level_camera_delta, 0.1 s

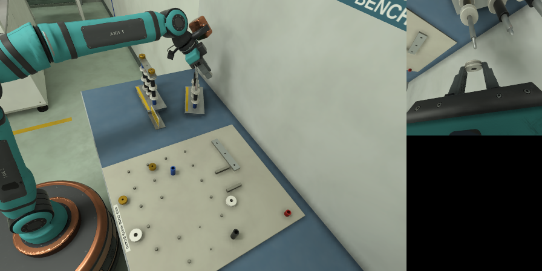R 66 483 752, 62 78 3, -4 0 100, 34. Base. Camera 701, 7 75 65, 100 -10 0

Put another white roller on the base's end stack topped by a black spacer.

R476486569500500500467 B500500500
